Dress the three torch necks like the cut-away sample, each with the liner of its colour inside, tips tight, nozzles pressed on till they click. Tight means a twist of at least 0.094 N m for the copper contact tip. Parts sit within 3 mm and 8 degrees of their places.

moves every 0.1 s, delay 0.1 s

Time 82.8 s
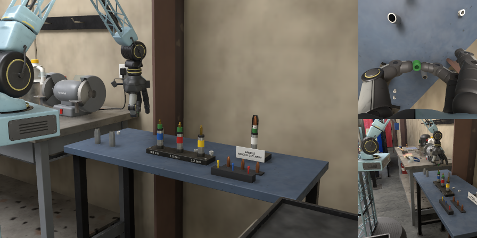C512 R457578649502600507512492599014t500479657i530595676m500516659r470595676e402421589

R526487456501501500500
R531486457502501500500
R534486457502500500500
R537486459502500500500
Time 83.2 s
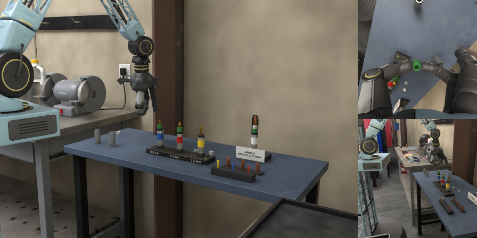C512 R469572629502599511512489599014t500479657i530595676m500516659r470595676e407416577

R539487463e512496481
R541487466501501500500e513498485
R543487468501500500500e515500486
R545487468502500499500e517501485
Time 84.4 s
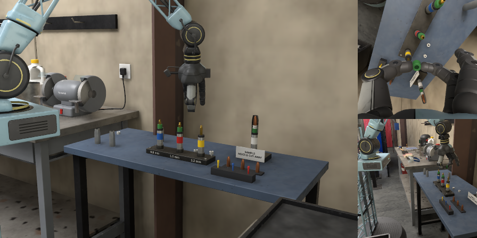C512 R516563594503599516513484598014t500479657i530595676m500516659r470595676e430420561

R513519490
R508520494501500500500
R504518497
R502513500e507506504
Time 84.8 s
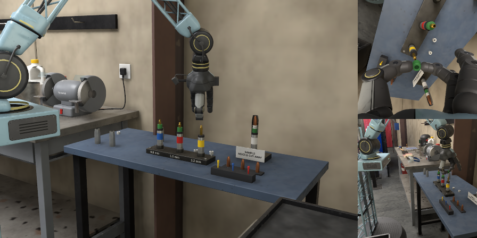C512 R521570590502599517513483598014t500479657i530595676m500516659r470595676e437424561

R500507500500500499500
hold
hold
hold
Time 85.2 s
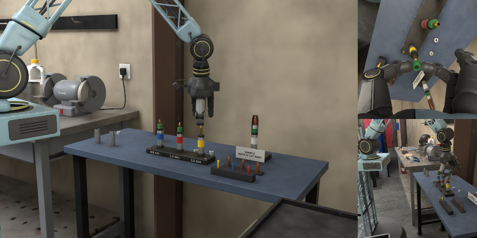C512 R521573590503598517513483598014t500479657i530595676m500516659r470595676e437425562

hold
R500502501503500502500
R500504501506499503500
R501506499506499503500
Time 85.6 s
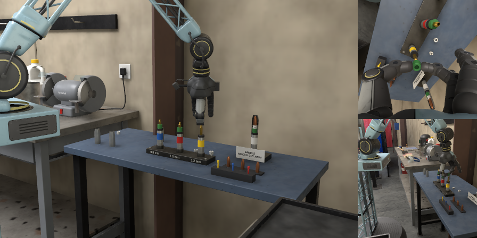C512 R521573590502598519513481597014t500479657i530595676m500516659r470595676e439426560

R500505499
R499505501
R499505500
R500505499
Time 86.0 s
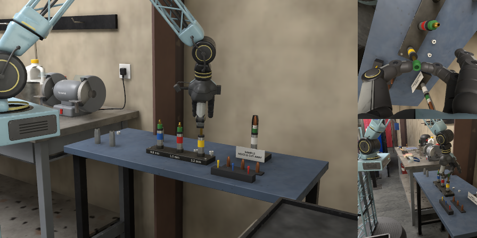C512 R521575591499597523512477597014t500479657i530595676m500516659r470595676e442427558

R500504498
R500503499
R500503500499500501500
R500502500498500501500
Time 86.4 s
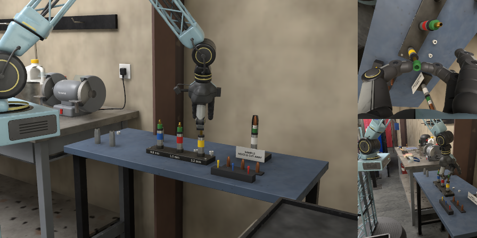C512 R521577590499597523512477597014t500479657i530595676m500516659r470595676e442428559

R500502501497500500500
R500501501496500500500
R500501502495500500500
R500502502494500501500
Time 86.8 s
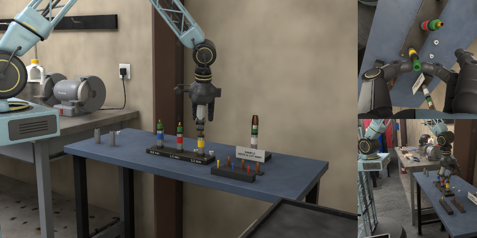C512 R521578591499598518513482598014t500479657i530595676m500516659r470595676e442428562

R499503501492500501500
R499503501492500501500
R500503501493500501500
R500504500
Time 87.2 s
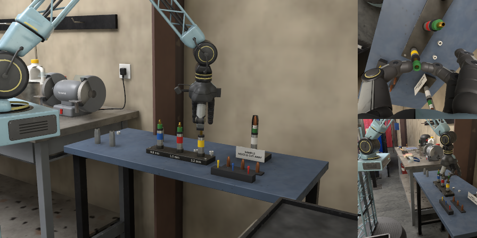C512 R521579591497600509513491599014t500479657i530595676m500516659r470595676e441430569

R500505500498500500500
R500506500
R500507500
R500507500
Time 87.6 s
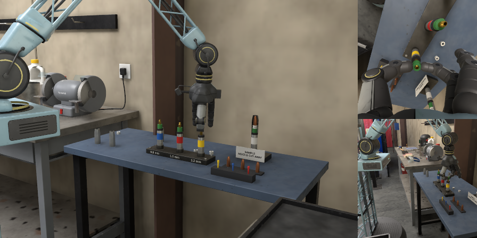C512 R521581591497600506513494599014t500479657i530595676m500516659r470595676e442432571

R499506500m500494498
R499505500t500502499m500497499
R499506500t500499500m500499500
Rm500500499
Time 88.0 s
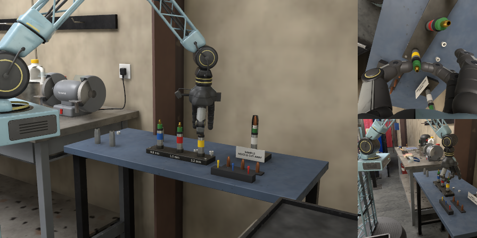C512 R521584591497600506513494599015t500478657i530595676m500517660r470595676e443433571

R500502500t500499500m500501500
Rt500499500
Rt500498500m500502500
Rt500494501i500505497m500507500r500505497
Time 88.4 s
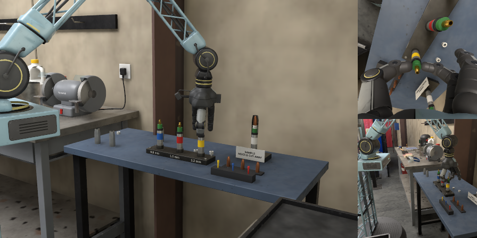C512 R521584591497600506513494599018t500477657i530595676m500518660r470595676e443433571

Rt500493500i500516491m500508500r500516491
Rt500496500i500517491m500505500r500517491
Rt500499500i500520487r500516490
R500495500i500515489r500514490
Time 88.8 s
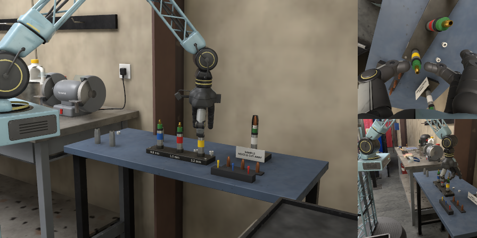C512 R521584591497600506513494599030t500472658i530611668m500525660r470610668e443433571

R500488500i500510492r500511491
R501479500500499500500i500506496r500508494
R503473501499498500500t500501500r500504496
R508475503499498500500t500502500m500498500r500502499
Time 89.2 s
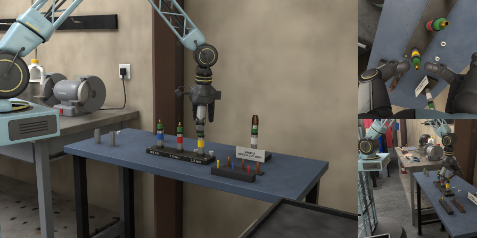C512 R521578591497600506512494599030t500472658i530625657m500525660r470623658e440430570

R513482505499497500500t500501500m500500501r500501499
R519497506499497499500t500501500m500499500
R525510508499496499500i500501499e516517511
R525520512499495499500e521524515
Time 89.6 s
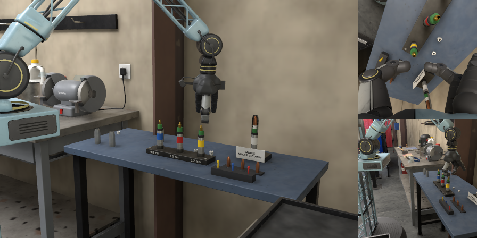C512 R527573592498600505508495600028t500473658i530623658m500525660r470624657e442433571

R523526516498494499500
R517529519498494498500i500502498
R509529524499494498500
R501530529499494498500
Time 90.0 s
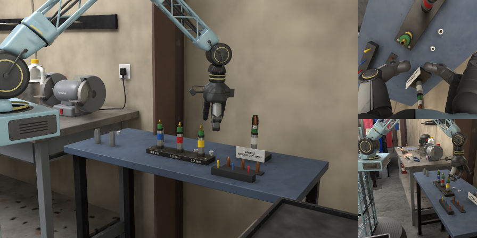C512 R536584599498600502500498600028t500473658i530623659m500524660r470625657e450443578

R494531533499494498500
R492531530499495498500
R494529522499496499500
R497524512
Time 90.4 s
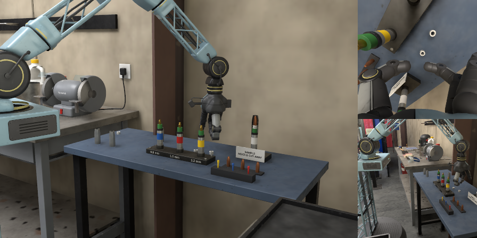C512 R534596611500600500492500600028t500473658i530623659m500524660r470625657e452451586

R498520505
R499512501
R500505500
hold
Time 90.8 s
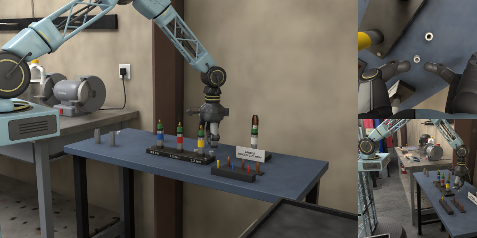C512 R533603613500600500491500600028t500473658i530623659m500524660r470625657e454454588

hold
R500506499
R500513499500500499500t500502500i500502498m500498500
R500516499t500501500m500499500
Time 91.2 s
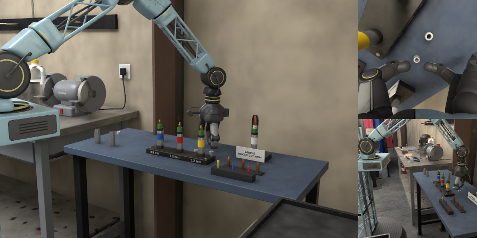C512 R533604613500600500491500600028t500473658i530623659m500524660r470625657e455455588

R500514500t500502499i500500499m500496498r500497503
R500509500t500502500i500503497m500497500r500501500
R500506500t500504500m500496500
Rt500504500m500496501r500501499
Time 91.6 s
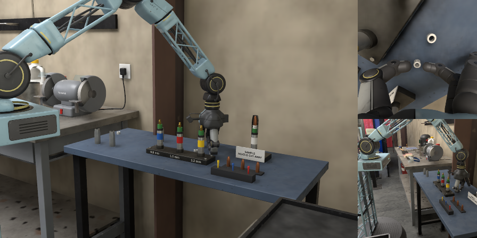C512 R534610613501600500491500600021t500476658i530621661m500520660r470625657e456458589

R499501500t500504500i500504496m500496500
Rt500504500m500495500
Rm500495500
Rt500499500m500499500
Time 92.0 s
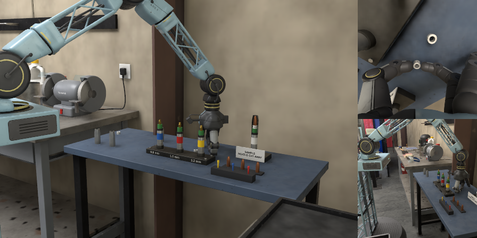C512 R533610613501600500491500600014t500479658i530620661m500516660r470623658e456458589

Rt500501499i500503497m500497498r500500499
Rt500503497i500499501m500495496r500496503
R500496500i500495504m500494496r500493506
R500489500t500505498i500493505m500493497r500493505e495495501
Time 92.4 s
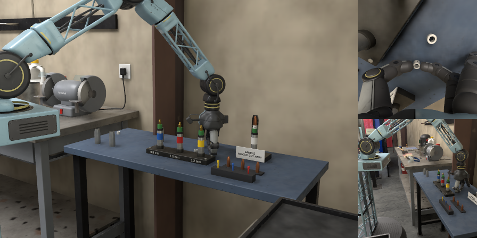C512 R533610613501600500491500600012t500480657i530618663m500515659r470617663e456458589

R500478499i500493505r500494504e491487498
R498466499502501500500i500493505m500494498r500495503e488479493
R496456498503502500500i500492505m500493498r500492505
R493451497504502500500r500492505
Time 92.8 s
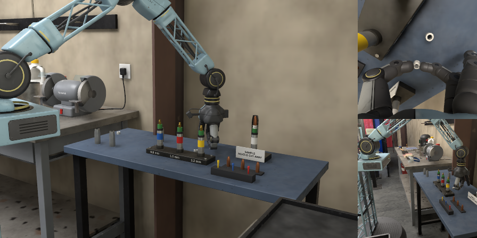C512 R533600613501600502492498600011t500480657i530609669m500515659r470610669e451450586

R489452496504502501500t500505498m500493497r500493504
R486457495504502501500i500496502r500495503
R483464494504502501500
R480470494504502501500i500496502r500497501
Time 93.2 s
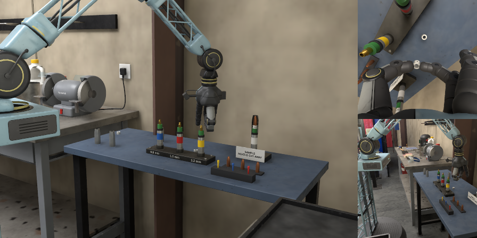C512 R528582611501600507495493600011t500480658i530603673m500514660r470601674e443436578

R475475492504502501500i500496502
R471481490504502501500
R465486489504502501500i500497501r500496501
R460490488503502501500
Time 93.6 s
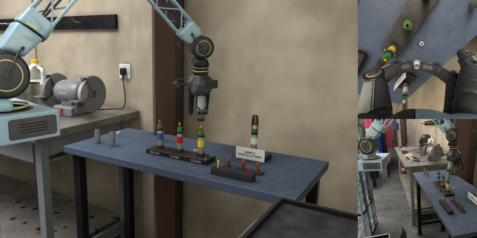C512 R516572608501599514498486599011t500480658i530598675m500514660r470597675e434426569

R461494488503501501500i500497501r500497501e476480486
R466498490502501501500e481485489
R477504493e490492494
R489509496
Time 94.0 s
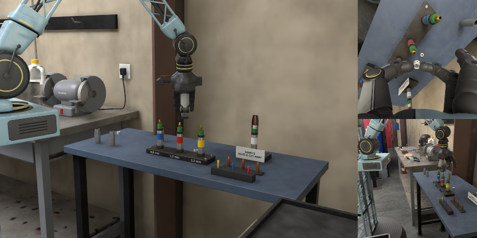C512 R503570604501599517500483599011t500480658i530596676m500514660r470595676e427419564

R496510499
hold
hold
hold
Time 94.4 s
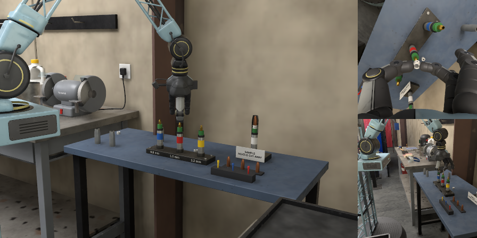C512 R501573603500599517500483599011t500480658i530595676m500514660r470595676e428420565

hold
hold
R500502501497500500500
R501504501495500500500
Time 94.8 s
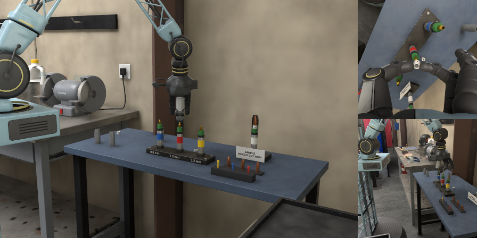C512 R501573603500599516500484599011t500480658i530595676m500514660r470595676e428420566

R500505502495500500500
R501505500
R500504499
R500505499
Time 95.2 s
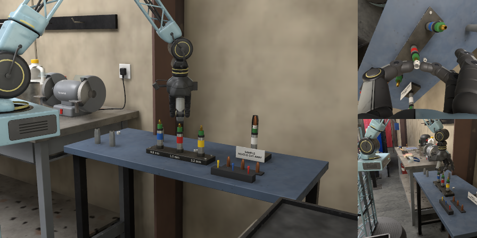C512 R502575603500599511500489599011t500480658i530595676m500514660r470595676e428422569

R499504499
R499504499
R500503499499500499500
R501503500498500499500
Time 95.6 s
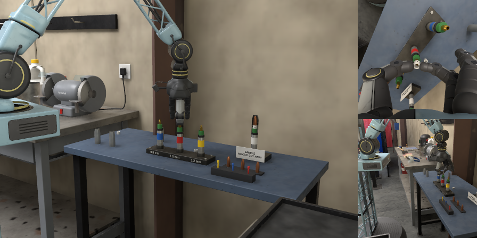C512 R501577603501599510500490599011t500481657i530595676m500515660r470595676e429423570

R500502500498500500500
R500501501498500500500
R500501502497500500500
R500501502495500500500
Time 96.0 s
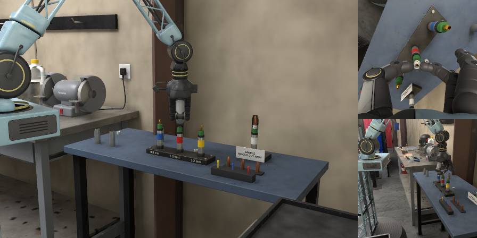C512 R501578604501600507500493600011t500481657i530595676m500515660r470595676e428423572

R500502502493500500500
R500503502491500500500
R500504501492500500500
R500504500493500500500
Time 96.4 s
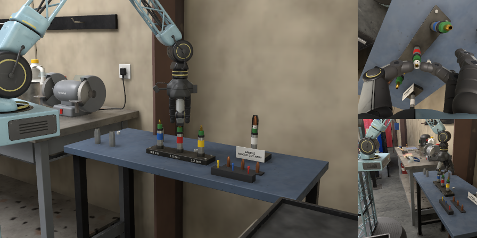C512 R501579604501600496500504600011t500481657i530595676m500515660r470595676e426426580

R500504500
R500504501t500503499m500494497
R500503500t500501499m500498499
Rt500499500m500501500
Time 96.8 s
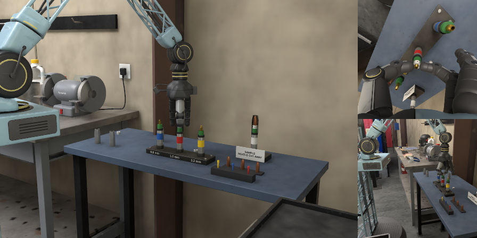C512 R502580604501600494500506600011t500480658i530595676m500515660r470595676e426427582

R500501500
Rt500499500m500501500
Rt500499500m500501500
Rt500497500i500502499m500504500r500502499
Rt500492501i500511494m500508500r500511495
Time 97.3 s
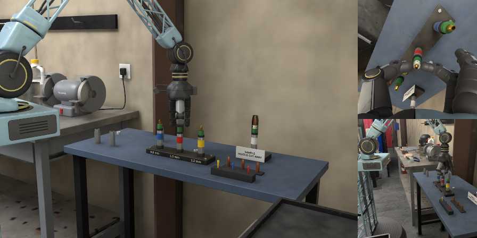C512 R502580604501600494500506600016t500478658i530596676m500518660r470595676e426427582

Rt500492500i500517491r500517491
Rt500497500i500516490m500504500r500516490
R500499500i500516489r500516489
R500494500i500513490r500512491
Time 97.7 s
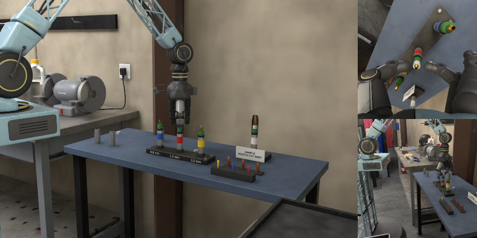C512 R502580604501600494500506600028t500473658i530618663m500524660r470617663e426427582

R502488501r500509494
R508482506i500504496r500506496
R514481512i500502498
R520484518r500501499
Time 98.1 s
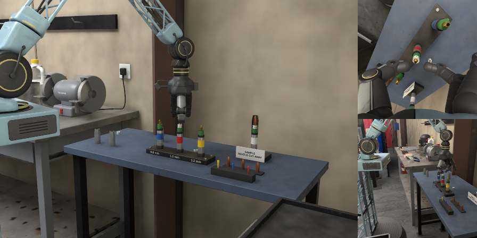C512 R505573607501600494500506600028t500473658i530624658m500524660r470624658e425426581

R522488519500502500500i500501499
R520494517500512499500r500502498
R517499513501524499500e503512518
R512505510502533498500
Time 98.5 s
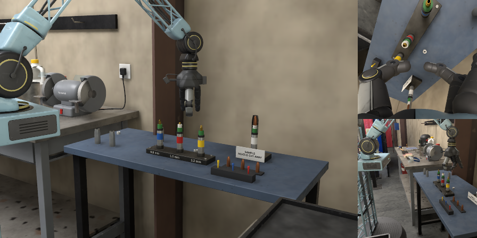C512 R513571613500600495522505597028t500473658i530624657m500524660r470623659e427430586

R509507507502536498500
R506509505502537498500
R505509504502537498500
R504510503501537499500
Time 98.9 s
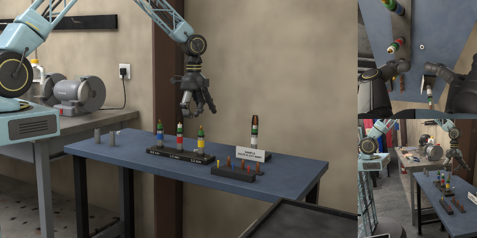C512 R515574615501600497563502578028t500473658i530624657m500524660r470623659e427435593

R503510502501537499500
R503510502502537499500e496512518
R502511501502537499500
R502511501502537499500
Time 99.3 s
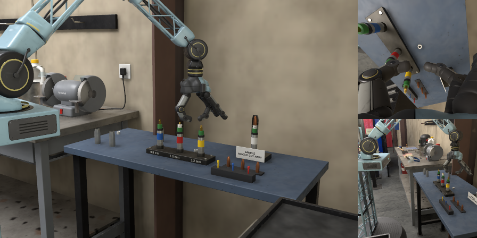C512 R517579616500600498593500536028t500473658i530624657m500524660r470623659e426440600

R502512501501537499500
R502514501501537499500
R502518502501534500500
R502525502501522500500
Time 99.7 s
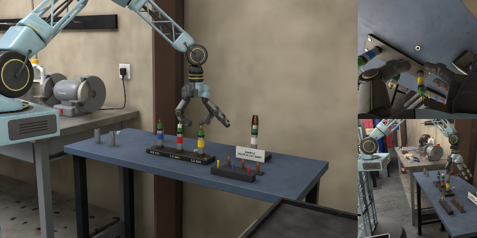C512 R517584617500600500599499485028t500473658i530624657m500524660r470623659e426445607

R503532501501510500500
R502536501e512521510
R501534501e511520509
R500528501500499499500e509515507
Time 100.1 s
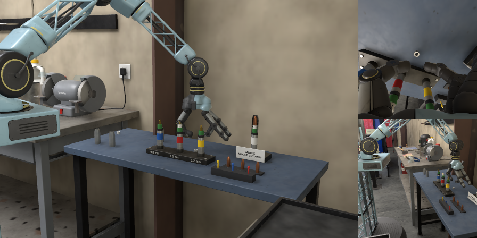C512 R518598618500600500597500476028t500473658i530624657m500524660r470623659e430454611

R500519500
R500509500
R500503500
hold
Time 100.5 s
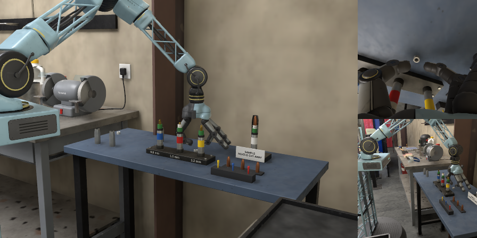C512 R518603618501600500597499477028t500473658i530624657m500524660r470623659e432456612

hold
R500506499
R499513500500500501500t500502500m500498500r500502498
R499516500t500501500m500499500
R500513500t500502499i500497503m500496498r500500499
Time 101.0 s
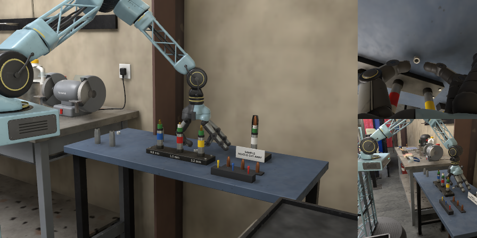C512 R518606618500600500597500476026t500474658i530624657m500523660r470622659e434459612

R500509500t500502500i500501500m500498500r500502498
R500506500t500504500m500496500
Ri500501499m500496501
R500501499t500504500m500496500
